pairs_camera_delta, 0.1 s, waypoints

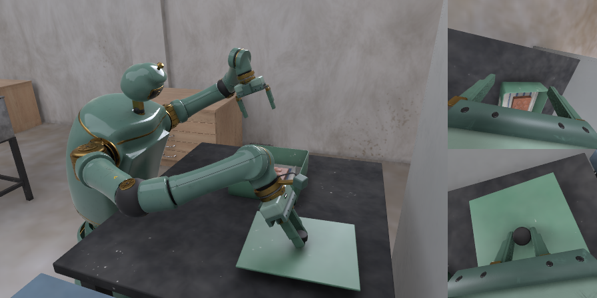R 178 206 771, 53 84 12, -38 37 -85, 33. L 137 -152 1287, 37 90 22, 85 -24 -48, 109. Base. Camera 546, -3 -92 -38

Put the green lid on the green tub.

R: position x=-7 y=-40 z=-3 rotation rx=-0.2 ry=+0.6 rz=-0.1 grip=-33 | L: position x=+0 y=+0 z=+0 rotation rx=-0.2 ry=+0.0 rz=-0.2 | base forward=+0 left=-1 turn_left=+0.0
